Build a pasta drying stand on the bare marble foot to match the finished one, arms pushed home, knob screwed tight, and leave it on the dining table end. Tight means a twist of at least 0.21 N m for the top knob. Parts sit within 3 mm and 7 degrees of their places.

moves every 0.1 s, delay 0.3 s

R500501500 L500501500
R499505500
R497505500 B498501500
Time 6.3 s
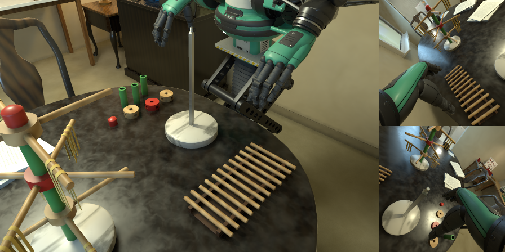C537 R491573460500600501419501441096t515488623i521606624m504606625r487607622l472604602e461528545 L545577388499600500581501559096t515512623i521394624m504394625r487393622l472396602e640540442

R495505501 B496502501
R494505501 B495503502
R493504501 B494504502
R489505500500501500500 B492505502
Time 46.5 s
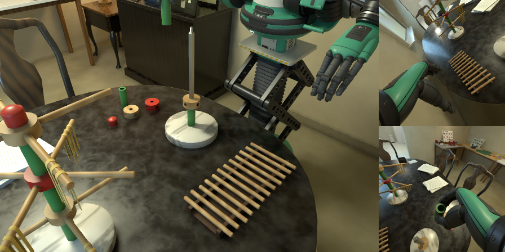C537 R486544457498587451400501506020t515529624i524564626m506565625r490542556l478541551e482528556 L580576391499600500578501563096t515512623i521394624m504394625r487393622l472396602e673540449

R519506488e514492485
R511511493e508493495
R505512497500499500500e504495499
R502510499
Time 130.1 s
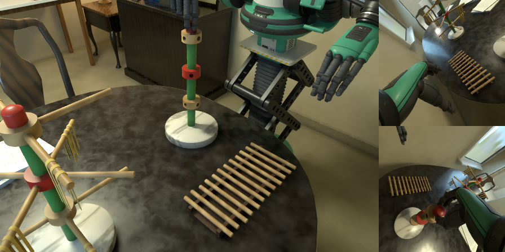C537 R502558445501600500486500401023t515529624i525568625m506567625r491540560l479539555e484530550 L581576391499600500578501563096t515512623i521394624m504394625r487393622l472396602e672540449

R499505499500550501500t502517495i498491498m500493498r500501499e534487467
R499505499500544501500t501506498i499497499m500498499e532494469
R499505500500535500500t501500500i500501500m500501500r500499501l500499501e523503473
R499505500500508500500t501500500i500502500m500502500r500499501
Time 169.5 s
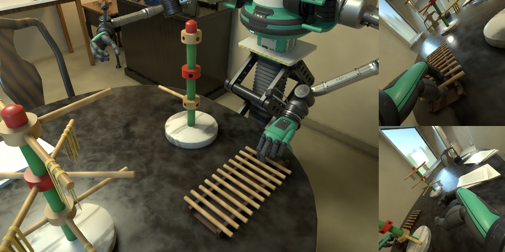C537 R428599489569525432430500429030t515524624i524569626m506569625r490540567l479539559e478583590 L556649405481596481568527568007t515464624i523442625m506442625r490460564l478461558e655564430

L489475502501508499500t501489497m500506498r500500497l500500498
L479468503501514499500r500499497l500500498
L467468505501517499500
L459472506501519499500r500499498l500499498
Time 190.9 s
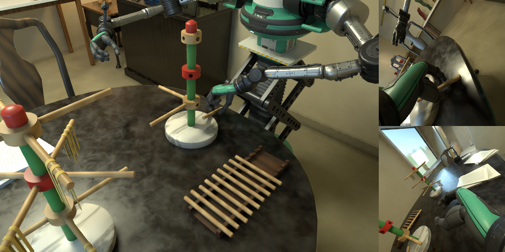C537 R428599489569525432430500429030t515524624i524569626m506569625r490540567l479539559e478584590 L523647468472595487581516444020t515471624i524436626m506435626r490459566l478461560e625577421

hold
Lt500497500i500504500m500503500
Lt500495500i500506500m500505500
Li500506500m500506500
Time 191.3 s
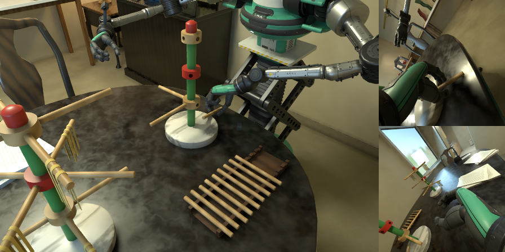C537 R428599489569525432430500429030t515524624i524569626m506569625r490540567l479539559e478584590 L522647467470594484580516443020t515471624i524436626m506435626r490459566l478461560e626577422

Lt500496500i500507500m500506500
Lt500496500i500507500m500506500
Lt500501500i500501499m500503500
Lt501495498i499503498m500502498
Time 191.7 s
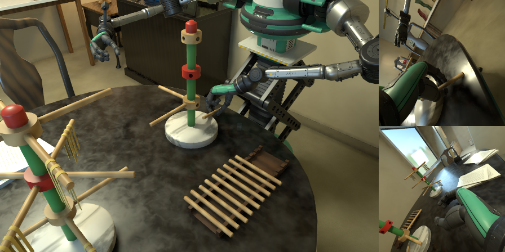C537 R428599489569525432430500429030t515524624i524569626m506569625r490540567l479539559e478584590 L522647467470594484580516443011t515467624i524441626m506440626r490459566l478461560e626577422

Lt501489497i499504498m500503498r500500498l500500498
Lt502486496i499506498m500504498r500500497l501500497
Lr500500497
Li499507497m499506497r500500497l501499497
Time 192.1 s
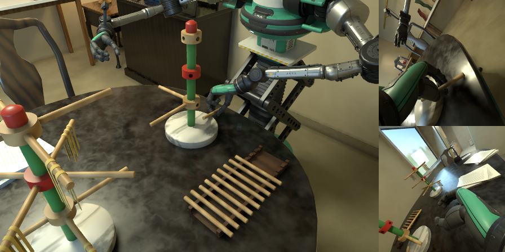C537 R428599489569525432430500429030t515524624i524569626m506569625r490540567l479539559e478584590 L522647467470594484580516443009t515467624i524444626m506443625r490459566l478461560e626577422

Lr500500497
Li498507498r500500497l500500498
Lr500500497l500500498
hold
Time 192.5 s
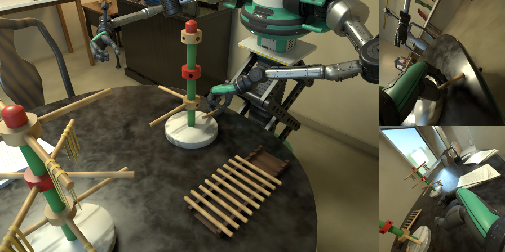C537 R428599489569525432430500429030t515524624i524569626m506569625r490540567l479539559e478584590 L522647467470594484580516443007t515465624i524444625m506443625r490460562l479460556e626577422

L500503500m500505498r500499497l500499498
L500497500
L500490500501501500500
L502482501504505497500r499499499l500499499
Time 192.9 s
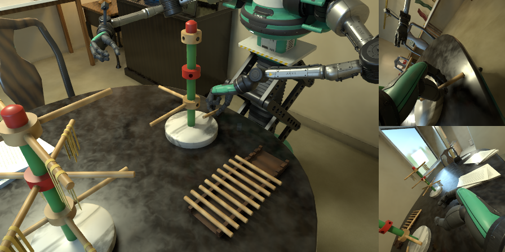C537 R428599489569525432430500429030t515524624i524569626m506569625r490540567l479539559e478584590 L522647467470594484580516443007t515465624i524444626m506443625r490460559l479460553e626577422

L504477501507508494500e494467494
L504474502508510492500e494465494
L504474501508511491500r500499499
L502475501508511491500
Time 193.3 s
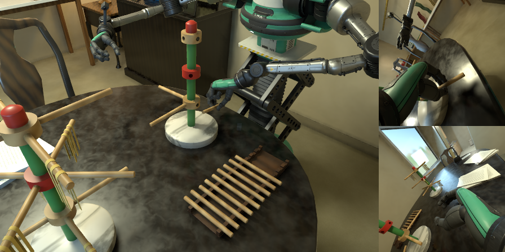C537 R428599489569525432430500429030t515524624i524569626m506569625r490540567l479539559e478584590 L523640467471595489578516440007t515465624i524444626m506443625r490458557l478459552e626573421

L500477499508510491500
L498482498507508493500
L497487498505506495500
L498495499502503497500
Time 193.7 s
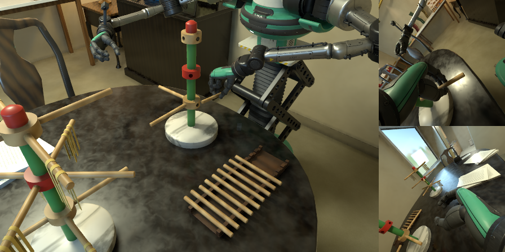C537 R428599489569525432430500429030t515524624i524569626m506569625r490540567l479539559e478584590 L525627468482598503570514431007t515465624i524444626m506443625r490457556l478458551e624562419

hold
hold
hold
L499505498501499499500
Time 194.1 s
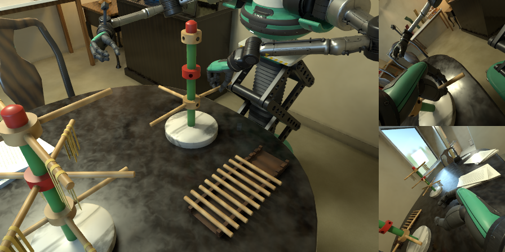C537 R428599489569525432430500429030t515524624i524569626m506569625r490540567l479539559e478584590 L524621468489599509566514426007t515465624i524444626m506443625r490457556l478458551e622560419

L497505497501498499500
L496505497
L496505497500499500500
L497505497500499500500
L497505497
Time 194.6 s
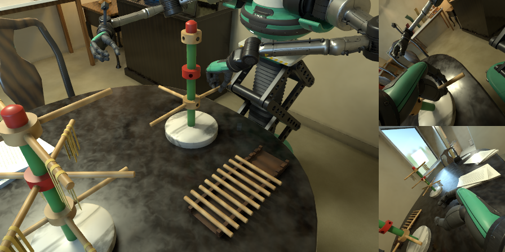C537 R428599489569525432430500429030t515524624i524569626m506569625r490540567l479539559e478584590 L523621467490599510568514428007t515465624i524444626m506443625r490457556l478458551e621561419

L497505497
L498505498
L499505499
hold
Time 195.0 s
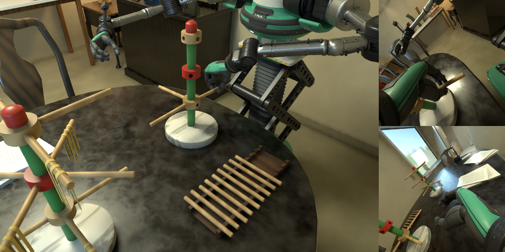C537 R428599489569525432430500429030t515524624i524569626m506569625r490540567l479539559e478584590 L522621466490599510568514428007t515465624i524444626m506443625r490457556l478458551e620561419

L500504500
hold
hold
hold
